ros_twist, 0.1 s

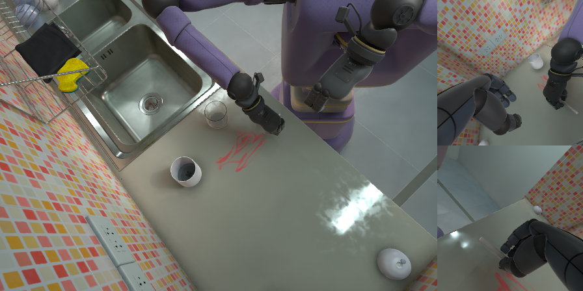R 397 -251 57, 0 1 -100, 58 82 1, 6, tips 16 22 106, 26 44 107, 7 44 107. L 424 -151 299, 1 0 -100, -76 65 0, 24, tips 16 -20 105, 26 -60 106, 7 -60 106. Camera 725 -290 846, -31 -15 -94, -7 99 -13

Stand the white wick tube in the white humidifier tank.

right_twist: {linear: {x: 0.005, y: 0.002, z: 0.084}, angular: {x: 0.42, y: 0.08, z: -0.30}}
right_gripper: {position: 0.000}
right_thumb: {thumb_x: 0.000, thumb_y: 0.000, thumb_z: 0.000}
right_index: {index_x: 0.000, index_y: 0.000, index_z: 0.000}
right_middle: {middle_x: 0.000, middle_y: 0.000, middle_z: 0.000}
left_twist: {linear: {x: -0.001, y: -0.010, z: -0.014}, angular: {x: 0.00, y: 0.00, z: 0.00}}
left_gripper: {position: 0.025}
left_thumb: {thumb_x: 0.000, thumb_y: 0.000, thumb_z: 0.000}
left_index: {index_x: 0.000, index_y: 0.000, index_z: 0.000}
left_middle: {middle_x: 0.000, middle_y: 0.000, middle_z: 0.000}
